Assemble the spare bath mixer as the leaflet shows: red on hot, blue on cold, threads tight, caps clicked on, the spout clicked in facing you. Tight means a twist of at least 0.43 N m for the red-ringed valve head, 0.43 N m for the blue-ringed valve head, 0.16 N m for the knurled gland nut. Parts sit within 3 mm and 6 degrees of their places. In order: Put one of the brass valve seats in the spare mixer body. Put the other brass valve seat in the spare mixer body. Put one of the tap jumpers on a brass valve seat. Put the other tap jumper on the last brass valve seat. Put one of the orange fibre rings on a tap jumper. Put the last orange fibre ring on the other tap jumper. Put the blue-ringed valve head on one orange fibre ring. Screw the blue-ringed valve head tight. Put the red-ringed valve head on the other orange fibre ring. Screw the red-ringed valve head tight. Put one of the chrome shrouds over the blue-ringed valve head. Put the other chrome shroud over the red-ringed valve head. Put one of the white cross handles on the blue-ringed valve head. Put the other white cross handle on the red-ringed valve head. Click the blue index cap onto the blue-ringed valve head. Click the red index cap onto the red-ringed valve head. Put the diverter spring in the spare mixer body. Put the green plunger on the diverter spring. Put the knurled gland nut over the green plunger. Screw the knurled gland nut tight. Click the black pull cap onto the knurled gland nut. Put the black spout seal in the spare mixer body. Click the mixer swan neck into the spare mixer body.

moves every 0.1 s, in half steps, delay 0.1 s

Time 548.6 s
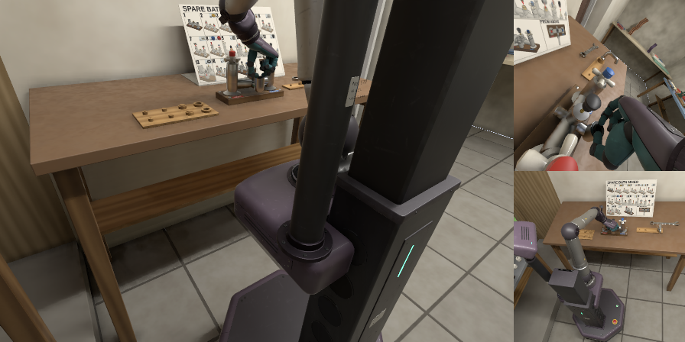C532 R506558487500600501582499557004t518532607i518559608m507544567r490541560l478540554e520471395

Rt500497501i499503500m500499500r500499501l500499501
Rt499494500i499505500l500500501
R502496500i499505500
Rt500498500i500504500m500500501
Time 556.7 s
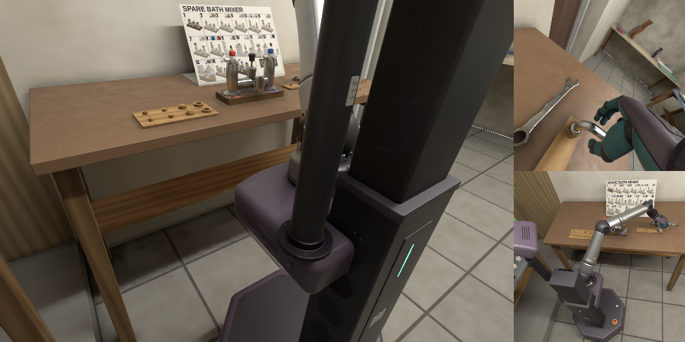C532 R574555549499600503582499557033t515523624i523571625m506571625r490540566l479539559e532496443

Ri500496500m500495500
Rt500503500i500496500m500495500
Rt500503500i500496500
Ri500496500m500495500
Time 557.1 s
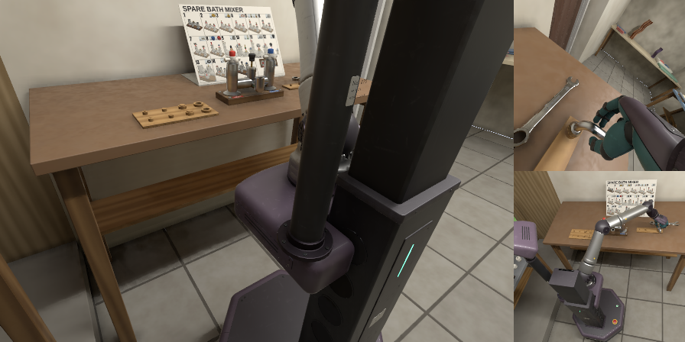C532 R574555549499600503582499557022t515527624i523566625m506565625r490540566l479539559e532496443

Rt500503500i500496500m500495500
Rt500503500i500496500m500495500
Rt499503500i500496500m500501500
Rt499499500i500495500
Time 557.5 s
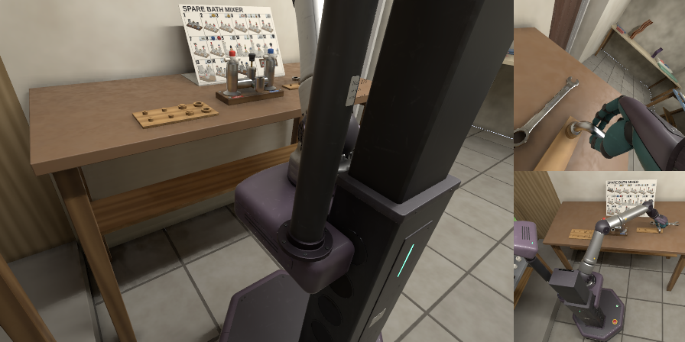C532 R574555549499600503582499557016t516530624i524561625m506560626r490540566l479539559e532496443

Rt500509498i499496499m500495498l500500499
Rt502519494i498491497m499489496r500500497l500500498
Rt503528489i498488495m499485494l501500497
Rm499488494
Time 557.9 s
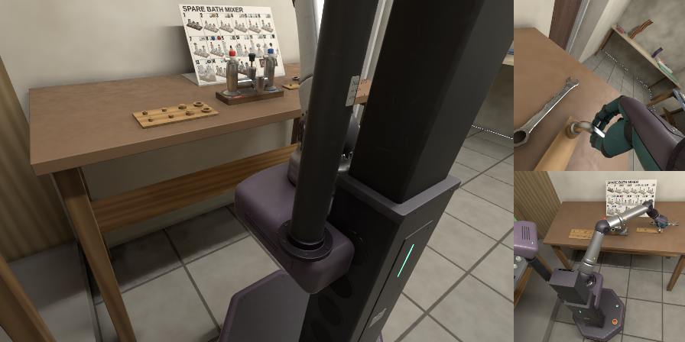C532 R574555549499600503582499557012t515532624i523560626m506559625r490540564l479539558e532496443

Rt503527489i498486494m500487494r500500497l501501497
hold
Rr500500497l500500498
Rr499500497l500500498
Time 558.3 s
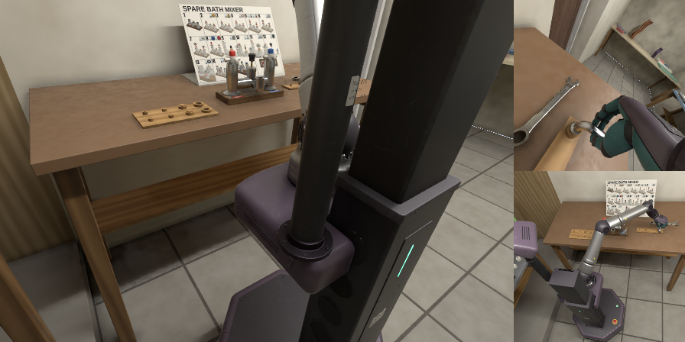C532 R574555548499600503582499557012t516532624i523560625m507559625r491540560l479540555e532496443

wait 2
R501496498r500501498l500501498
R501488498
R501476498
R499458496
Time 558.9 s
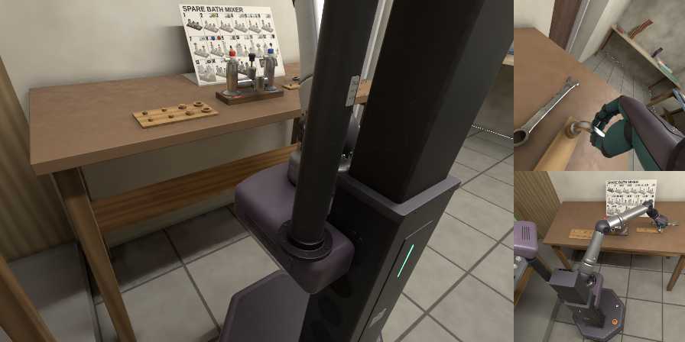C532 R574555548499600503582500557012t516532624i523560625m507559625r490541557l478541552e533496443

R498442492r500502499l500501499
R487434478
R474428461
R457430438
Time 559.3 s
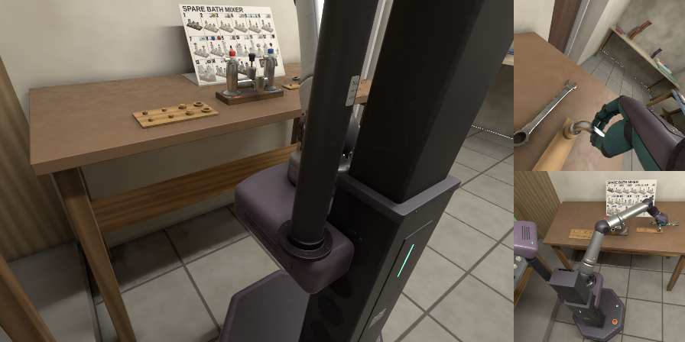C532 R573547547499600503582499557012t516532624i523560625m507559625r490543556l478542551e532493440

R442434417
R427442398498500500500
R413448383498500499500
R405456372
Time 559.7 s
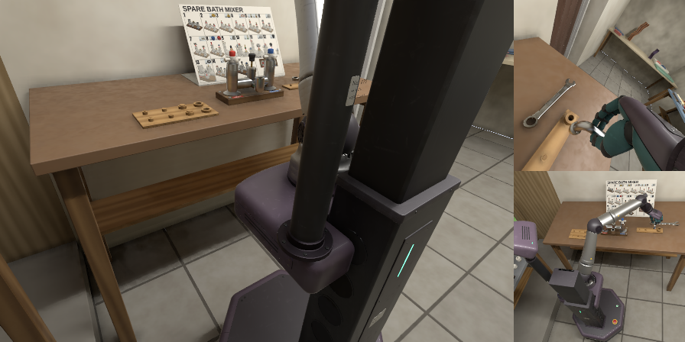C532 R565538537499600503582499557012t515532624i523560625m507559625r490543556l478542551e528485429

R397460366
R394466362
R390472361496502501500
R388478364496502499500
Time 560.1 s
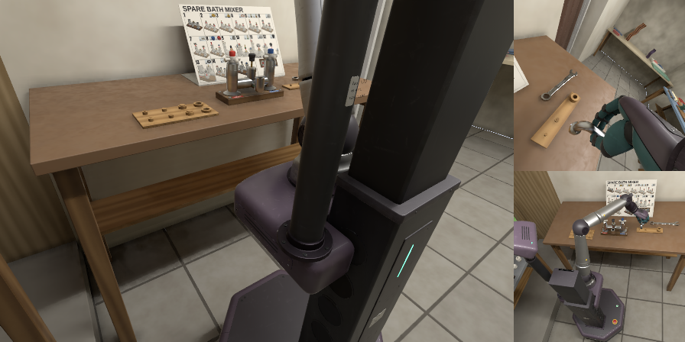C532 R550532516499600503582499557011t515532624i523559625m507559625r490543556l478542551e524474408

R385484367
R380490372496500499500
R379496378
R384504400
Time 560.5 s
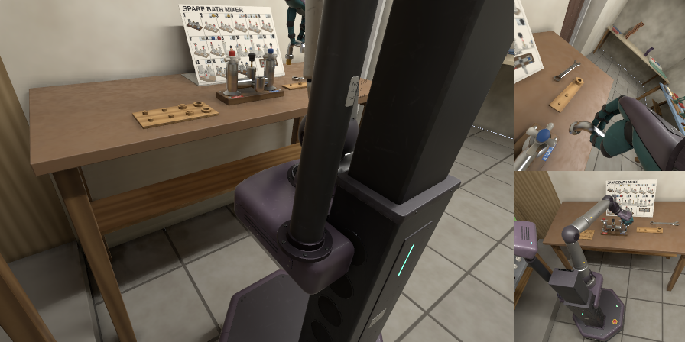C532 R531529495500600502582499557011t515532624i523559625m507559625r490543556l478542551e528469390

R394512422
R414516456
R434516482
R462512496
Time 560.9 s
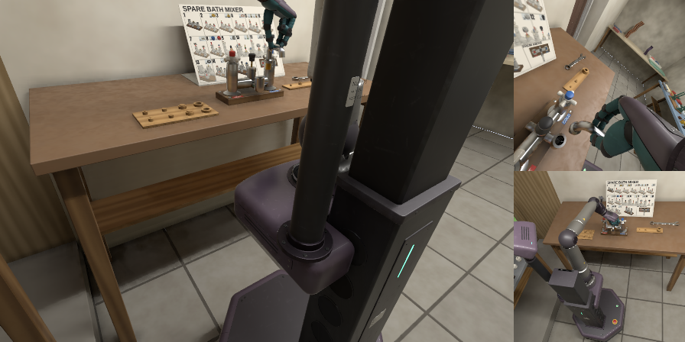C532 R513532481500600501582499557011t515532624i523559625m507559625r490543556l478542551e530468384

R482504500498500500500
hold
hold
hold
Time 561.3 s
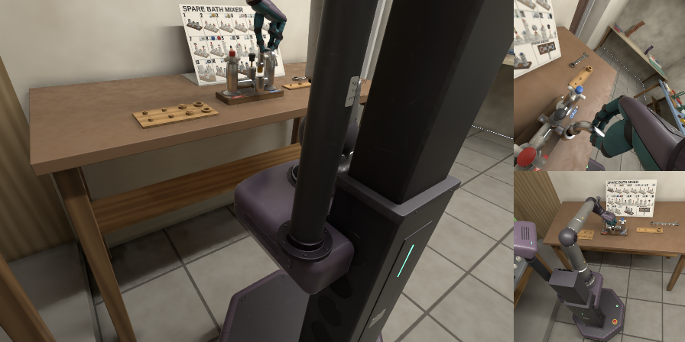C532 R509533481500600500582500557011t515532624i523559625m507559625r490543556l478542551e529469385

hold
hold
hold
R504494501
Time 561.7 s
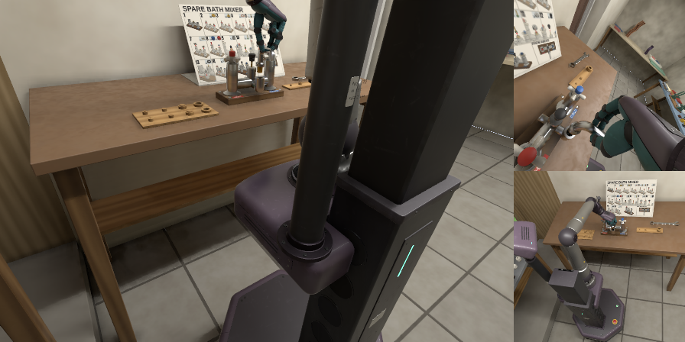C532 R509533481500600500582500557011t515532624i523559625m507559625r490543556l478542551e529469386

R504496501
hold
Rt504526489i498487495m498486493
hold
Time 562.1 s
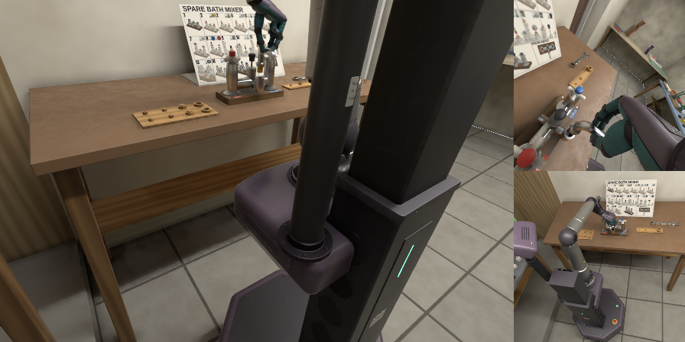C532 R509533482500600500582500557011t515532624i523559625m507559625r490543556l478542551e529469386

hold
R501498498500498500500
R503498495500494500500m500487494
R503500495
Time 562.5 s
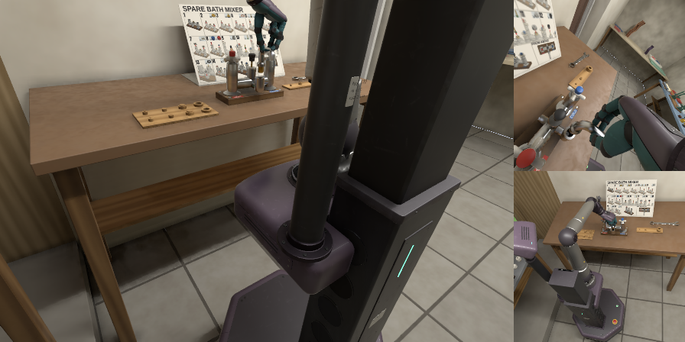C532 R509534482500600500582500557011t516532624i524560625m505558625r490543556l478542551e529469385

R503502495500494500500
R501508498
R501510498
R502508500
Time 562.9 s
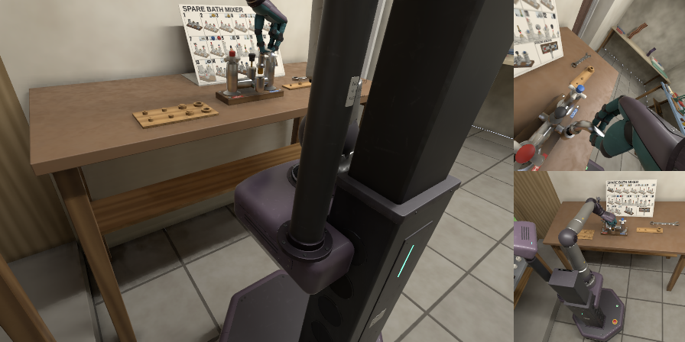C532 R510535481500600500580500559011t516532624i524560625m506558625r490543556l478542551e530469385

R502510500
R502510500
R502510500
R504508499
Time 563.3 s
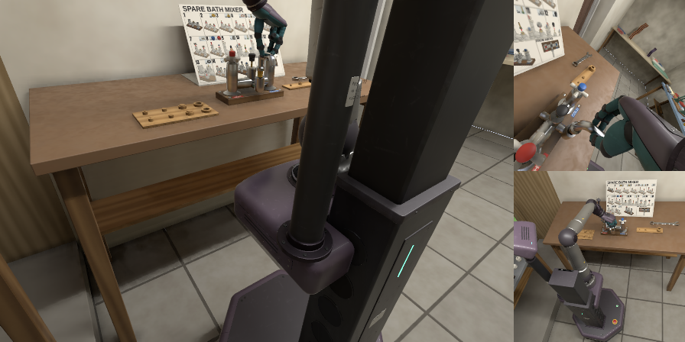C532 R509537481500600500580500560011t516532624i524560625m506558625r490543556l478542551e529469385

R504508499
R502508500
R501508498t502526490
R501510498
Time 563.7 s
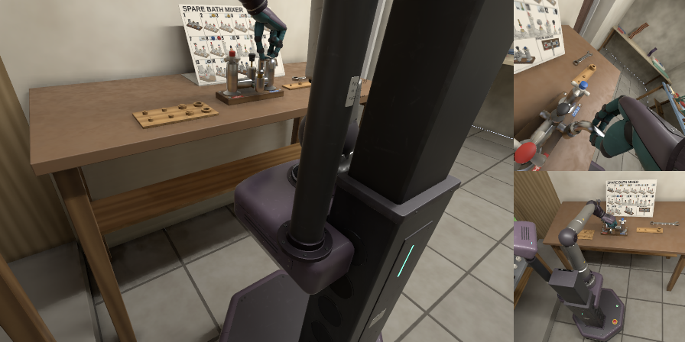C532 R510539481500600500580500560011t516532624i524560625m506558625r490543556l478542551e529469385

R501510498
R502508500
R502504500
R502502500
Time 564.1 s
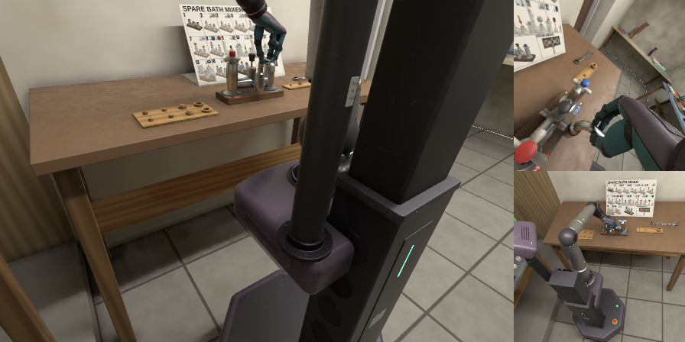C532 R509541481500600500580500560011t516532624i524560625m506558625r490543556l478542551e529469386

R502500500
R502500500
R502502500
R502502500
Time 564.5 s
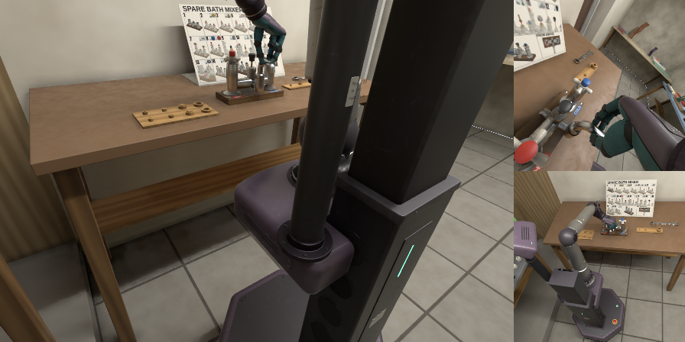C532 R509542481500600500580500560012t516532624i524560625m506558625r490543556l478542551e528469386

R502504500
R502504500
R502496500
hold
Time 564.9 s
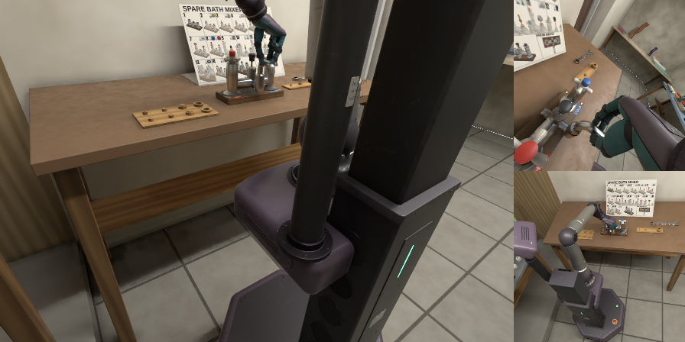C532 R509543481500600500580500560012t516532624i524560625m506558625r490543556l478542551e528469386

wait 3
R503498497
Rt500514496i499493498m500493497
Rt499500500i500499500m500499500
Rt500498500i500502500m500502500
Rt500496500i500504500m500504500
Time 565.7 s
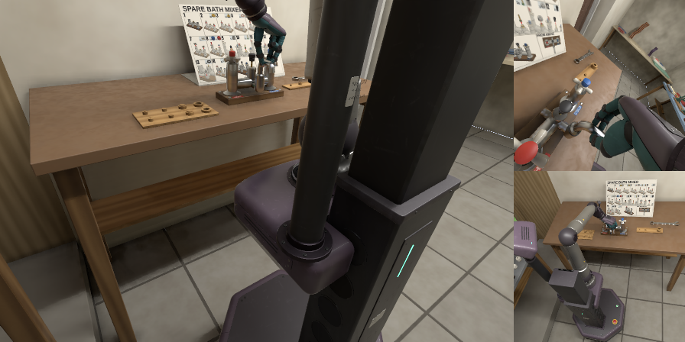C532 R509542481500600500580500560013t516531624i524560625m506559625r490543556l478542551e528469386

Rt500491500i500511500m500512500r500499502l500499501
Rt499487500i500513500m500516500r500497503l501498505
Rt499492500m500511500r500498506l500499504
Ri500504500r500499504l501498504
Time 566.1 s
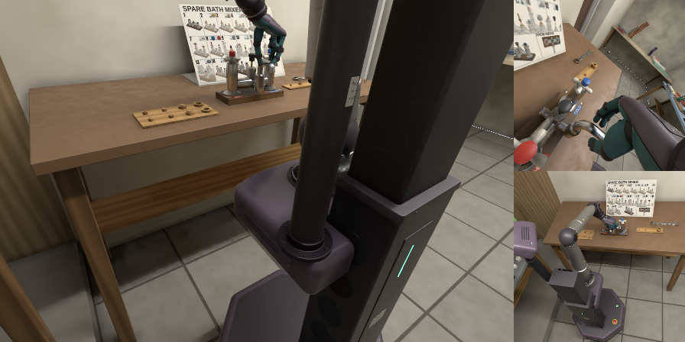C532 R510543481500600500580500560032t516522624i524570626m506570625r490541558l478540552e528469386

Rr500500503l500499504
Rr500500502l501499504
Rr500500502l500501503
Rr500500502l500500502
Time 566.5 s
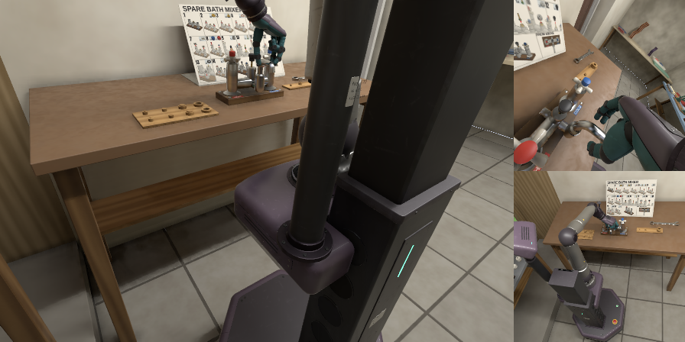C532 R510543481500600500580500560040t515519624i524574625m506574625r490540562l478539558e528469386

Rr500500502l500500501
Rr500500502
R502490500
R501482498
R501468498
R501456498
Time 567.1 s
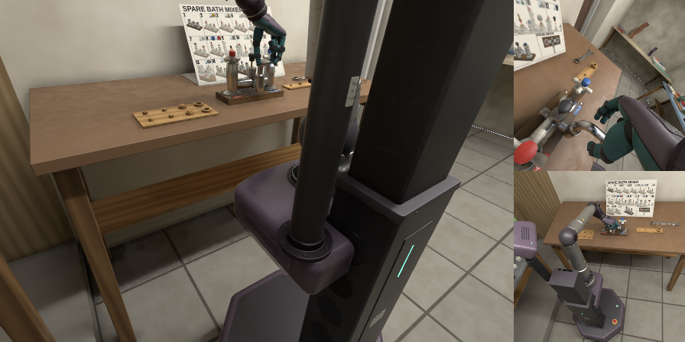C532 R510542481500600500580500560040t515519624i524574625m506574625r490540566l478539559e529469386

R502452500
R502456500
R502466500
R502478500
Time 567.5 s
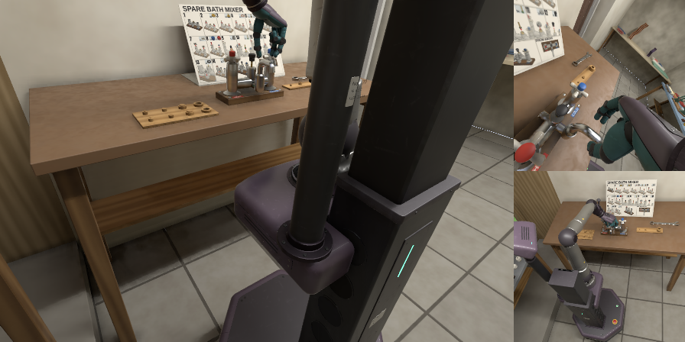C532 R510536481500600500580500560040t515519624i524574625m506574625r490540566l478539559e530469385

hold
hold
hold
hold
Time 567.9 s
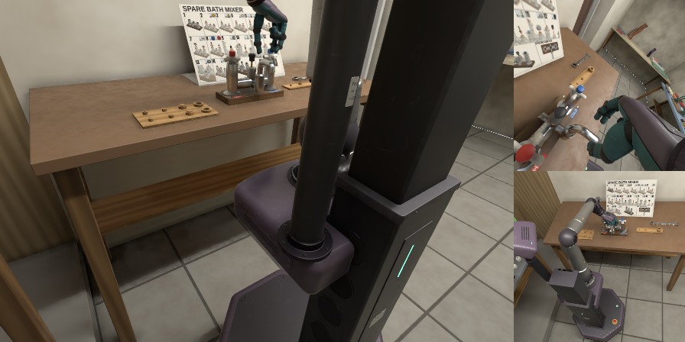C532 R510534481500600500580500560040t515519624i524574625m506574625r490540566l478539559e530468385

R503478497t500491500i500510500m500510500
R509460496
R524438488t500492500
R541428480
R548438478
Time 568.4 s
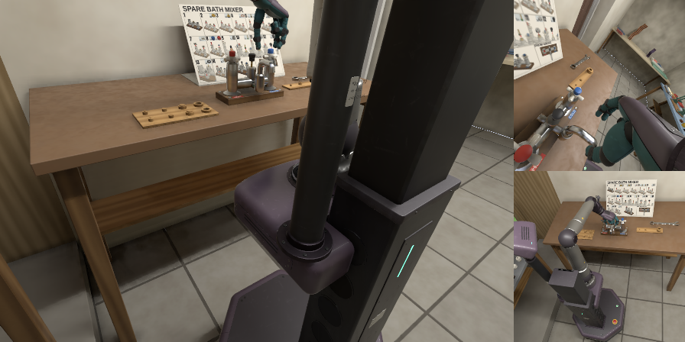C532 R511529481500600500580500560057t515511624i524583626m506584625r490540566l478539559e531468384

R544458479
R532478486
hold
hold
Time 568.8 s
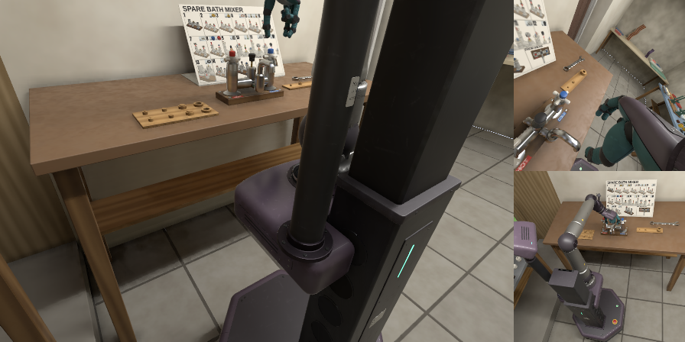C532 R517522478500600500580500560059t515509624i524584625m506584625r490540566l478539559e537468380

hold
hold
hold
hold
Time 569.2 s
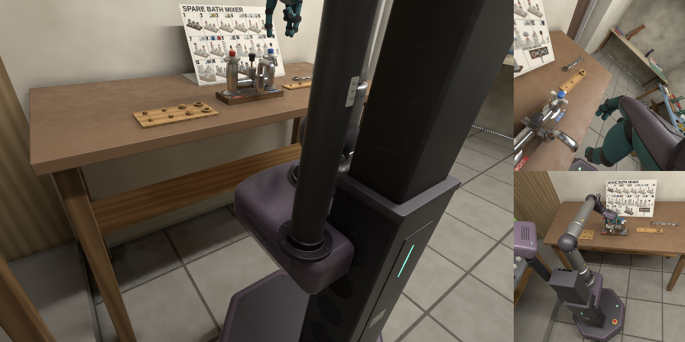C532 R518522477500600500580500560059t515509624i524584625m506584625r490540566l478539559e537468379

hold
hold
hold
hold
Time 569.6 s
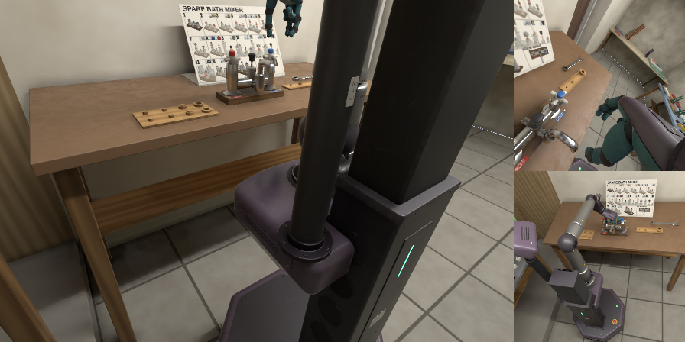C532 R518522477500600500580500560059t515509624i524584625m506584625r490540566l478539559e537468379

done
